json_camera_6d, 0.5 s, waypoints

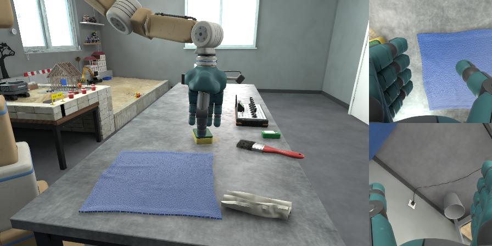R -510 79 89, 0 95 32, 82 -18 54, 156, tips 0 -96 181, 43 93 184, 14 93 184, -14 93 184, -43 93 184. L 61 1 763, -2 95 30, -16 29 -94, 80, tips 0 59 181, 43 -47 184, 14 -47 184, -14 -47 184, -43 -47 184. Camera 368, 0 -95 -32
{"right": {"position": [-0.510, 0.079, 0.089], "rotation": [-0.572, -0.262, 0.777, 0.820, -0.185, 0.541], "gripper": 0.156, "thumb": [0.000, -0.096, 0.181], "index": [0.043, 0.093, 0.184], "middle": [0.014, 0.093, 0.184], "ring": [-0.014, 0.093, 0.184], "little": [-0.043, 0.093, 0.184]}, "left": {"position": [0.061, 0.001, 0.763], "rotation": [0.988, 0.067, -0.143, -0.156, 0.291, -0.944], "gripper": 0.080, "thumb": [0.000, 0.059, 0.181], "index": [0.043, -0.047, 0.184], "middle": [0.014, -0.047, 0.184], "ring": [-0.014, -0.047, 0.184], "little": [-0.043, -0.047, 0.184]}}

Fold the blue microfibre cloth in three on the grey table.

{"right": {"position": [-0.511, 0.079, 0.089], "rotation": [-0.572, -0.262, 0.777, 0.820, -0.186, 0.541], "gripper": 0.156, "thumb": [0.000, -0.096, 0.181], "index": [0.043, 0.093, 0.184], "middle": [0.014, 0.093, 0.184], "ring": [-0.014, 0.093, 0.184], "little": [-0.043, 0.093, 0.184]}, "left": {"position": [0.075, 0.017, 0.792], "rotation": [0.999, 0.016, -0.042, -0.045, 0.318, -0.947], "gripper": 0.047, "thumb": [0.000, 0.039, 0.180], "index": [0.043, -0.033, 0.183], "middle": [0.014, -0.033, 0.183], "ring": [-0.014, -0.033, 0.183], "little": [-0.043, -0.033, 0.183]}}
